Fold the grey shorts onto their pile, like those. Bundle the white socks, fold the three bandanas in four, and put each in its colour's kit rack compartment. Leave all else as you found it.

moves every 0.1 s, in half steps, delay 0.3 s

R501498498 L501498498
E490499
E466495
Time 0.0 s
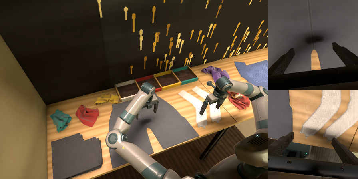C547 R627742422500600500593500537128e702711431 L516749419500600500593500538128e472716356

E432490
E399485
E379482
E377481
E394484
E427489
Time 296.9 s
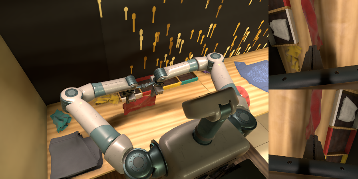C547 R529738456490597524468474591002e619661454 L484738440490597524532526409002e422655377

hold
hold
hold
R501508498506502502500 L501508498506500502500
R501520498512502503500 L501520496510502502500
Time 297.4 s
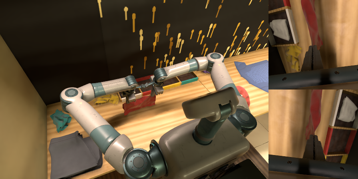C547 R529737456490597524468474591002e619661454 L484738440490597524532526409002e422655377

R501536496517502505500 L503536493517502505500
R502548494524500505500 L502548490526502506500
R504556489527500509500 L504556484527502507500
R505562483527500509500 L508558480527500507500
R509560471525500508500 L514556471525500508500
R516558461523500507500 L517556462523500507500
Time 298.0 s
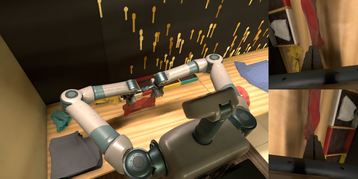C547 R529742456489594531469467589002e618664454 L484743440488594531531533411002e421658376

R520554450520500508500 L522554451521500506500
R522550444520500508500e488560493 L523552442521500506500e511566500
R520548439520500508500 L525550437520500508500e514570503
R519550437519500506500 L523550436520500508500e516574502
R520550435519500506500 L523550436519500507500e519578501
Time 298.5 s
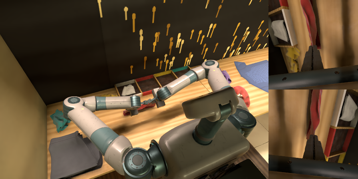C547 R532754451484587546471451582002e617675453 L486754434484587546529549418002e421670375

R521548437517500505500 L520548439517500507500e518574499
R519544441515500506500 L519544441515500506500e519572497
R519538447513500505500 L515538446513500505500e517564494
R516532455511500504500 L516530455511500504500e517556496
R512522464509500504500 L512522466509500504500e514542497
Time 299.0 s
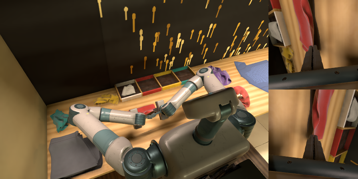C547 R535764439480580557474439575002e613688451 L491764422480580557526561425002e424685375

R507512477 L509514478
hold
hold
hold
R501500498 L501498498
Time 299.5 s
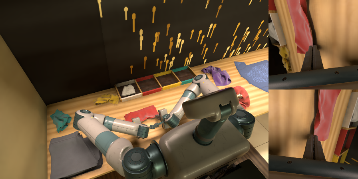C547 R538770431478574563476433570002e609699447 L493771414478575563524567430002e427695375

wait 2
R499496502500500500515 L499494502501500498515
R499492504500500500520 L498492506500500500520
R497488507 L497488507
R498486506 L498486506
R501482498 L500482500
